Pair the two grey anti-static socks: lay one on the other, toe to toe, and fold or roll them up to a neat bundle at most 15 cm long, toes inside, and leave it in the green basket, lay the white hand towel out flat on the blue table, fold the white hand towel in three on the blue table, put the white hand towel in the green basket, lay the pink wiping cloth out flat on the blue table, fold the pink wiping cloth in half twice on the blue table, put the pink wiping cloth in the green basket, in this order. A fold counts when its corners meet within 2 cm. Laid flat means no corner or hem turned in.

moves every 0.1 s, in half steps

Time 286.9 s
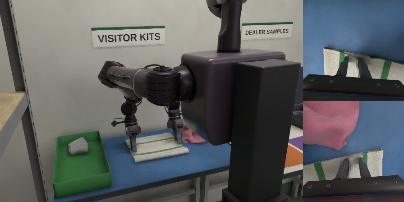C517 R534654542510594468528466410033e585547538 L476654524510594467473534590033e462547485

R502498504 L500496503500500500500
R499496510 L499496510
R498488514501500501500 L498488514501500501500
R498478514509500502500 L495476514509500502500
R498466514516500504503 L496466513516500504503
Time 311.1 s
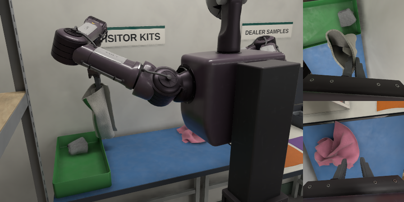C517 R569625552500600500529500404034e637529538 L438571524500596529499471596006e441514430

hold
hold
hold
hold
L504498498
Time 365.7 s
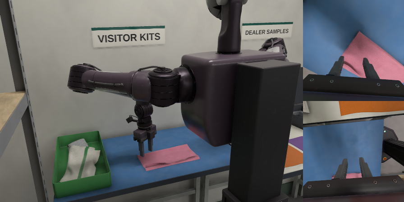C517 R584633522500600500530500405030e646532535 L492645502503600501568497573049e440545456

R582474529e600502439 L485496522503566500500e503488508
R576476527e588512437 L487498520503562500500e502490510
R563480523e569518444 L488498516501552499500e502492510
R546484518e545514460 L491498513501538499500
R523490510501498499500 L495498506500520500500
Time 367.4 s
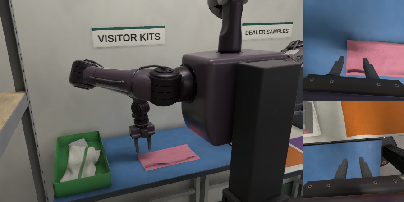C517 R597629528500600500531500405030e667534520 L489645506503600501594497533049e441541458

R433520481 L505502488500500500460
R416524479e397480571 L508502486499500501500
R407526477e384488567 L508500483
R406528475501498501500e382502557 L509498484500500503465
R407528474e383510544 L511500483
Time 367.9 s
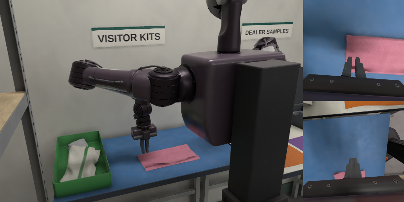C517 R573636522501600501532500405000e638531538 L491645503502600501595498533009e441542458

R407528474499498501500e384518531 L512502481
R407526477e393522521 L511500483499498501500
R413524479e400524511 L509500484
R430520482e422520504 L509500487
R448516485501498501500 L507500490
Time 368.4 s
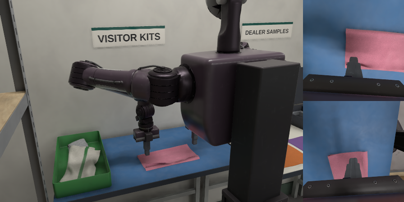C517 R550643517501600500533500406000e609536543 L493646499501600500594499533000e441542458

R471516490 L507506493499500501500
R487520491 L505514494
R493526490 L504520496
R491532489 L504524493
R494530489 L504524493
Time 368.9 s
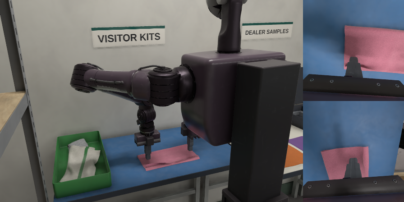C517 R546651514500600500533500406000e602542543 L494651497500600499594500533000e442545460

R498526490 L502522491
R502520489 L504518490
R505516486 L507516487
R508512483 L509512484
R509510481 L509508481
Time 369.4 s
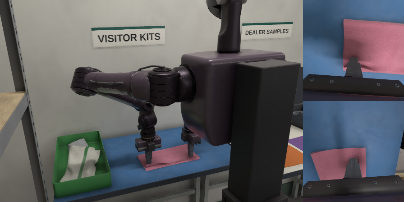C517 R546656511500600500533500406000e599546543 L495656494500600500594500533000e442548460

R508508483 L508506480
R505506486 L505506486
R504504490 L505506491
R504504496 L504504496
R504496496e497492500 L504496496
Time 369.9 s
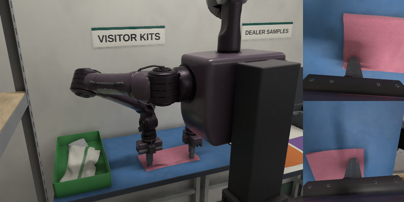C517 R547657508500600500533500406000e599548542 L496657492500600500594500533000e442549459

R506486497 L503486497
R507468501 L500470500
R517452505 L500456500501500501540
R536448511 L499460504500500500540
R557454520 L495470509501500499540
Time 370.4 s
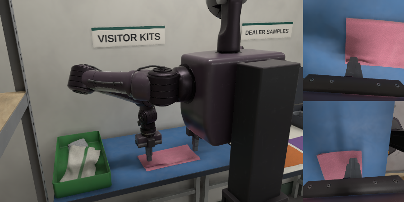C517 R553646510500600501533500406000e605541543 L495648492501600500594499533000e441545457

R576460527500502500500 L493482513501498499540
R588464532e610464493 L491490513500498500540
R591466535e612466481 L491494513500500497536
R592466533e621478470 L491494513e500492497
R590466532e633502459 L489492515501498499500
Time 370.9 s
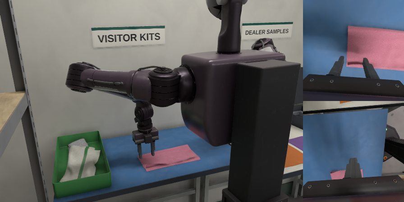C517 R577636520500600500533500405000e635532539 L492646496503600501594497534049e440543454

R590466532499502499500e625510447 L489492515
R590468532 L491494513
R583470531 L489496512501500499500
R567474524 L490496510
R549480518501502499500 L493496507
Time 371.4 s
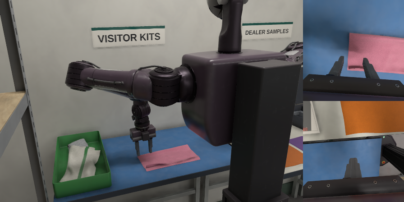C517 R598628528500600500532500405000e666536521 L490645500503600502594496535049e439542454

R526490507
R507496501
R500498500
hold
R497500497500500500530 L501500496500496500481
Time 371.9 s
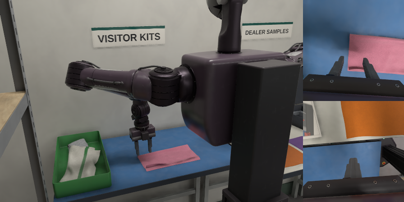C517 R600628529500600500531500405000e669537518 L489645501503600502594496535049e440542454

R483504489 L503498494499484499500
R464508483 L505496491499470499500
R442514477 L507496487500454500500
R428518472500498500500e412478566 L508496483499442501500
R422520466e399482565 L509496481497436500500
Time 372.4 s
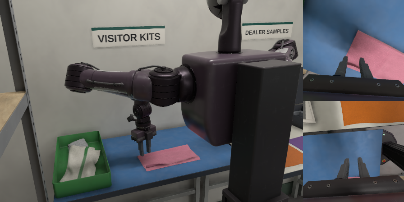C517 R586631523501600500532500405029e656534530 L491644498503600501572497569030e439543453

R421520465e396494556 L511496483497432500500
R419522464e393504548 L512498481499432501500
R421524465501498501500 L512500481499432501500
R421528465 L512502481497432500500
R421530465 L512504481497432500500e500504508
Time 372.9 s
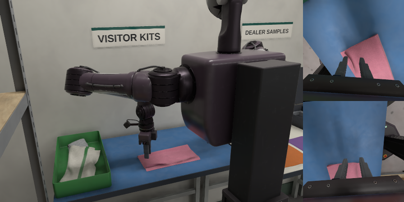C517 R564639514501600501533500406030e625535542 L494644493502600501514499599030e439546452

R424530468 L511506483499434501500e502504507
R427528470499498501500 L512506484499438501500
R441524475 L511504485499450501500
R458518480 L508502491499462501500
R478508488 L507502493500480500500
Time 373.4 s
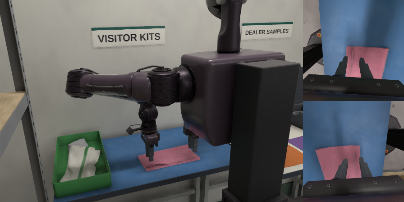C517 R547646507501600500534500406030e602542543 L496646490500600500467500594030e439548453

L504500496500494500500
hold
hold
hold
hold
R503500500 L501498501
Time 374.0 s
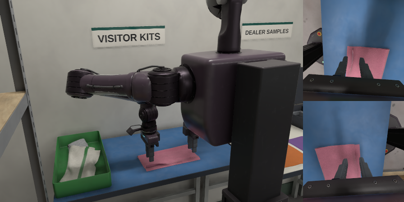C517 R547646507500600500534500406030e602543543 L496646489500600500466500594030e439548453

R504500501
hold
hold
hold
R503502500500500500491 L503502497500500500487
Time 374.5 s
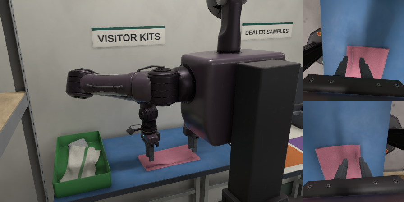C517 R547646507500600500534500406030e602543543 L496646490500600500466500594030e439548453

R503506500 L503506497
R501510501 L504510498
R501512501e493504499 L504512498
R501514501e493504499 L503514497
R501516501 L503514497
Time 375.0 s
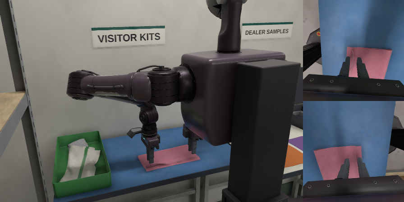C517 R547649508500600500534500406021e601544543 L497649489501600500466500594017e440550454

R503518500 L503516497
R503520500 L503520497
R501522499 L503522497
R501522499 L501522499
R501518499 L501518499
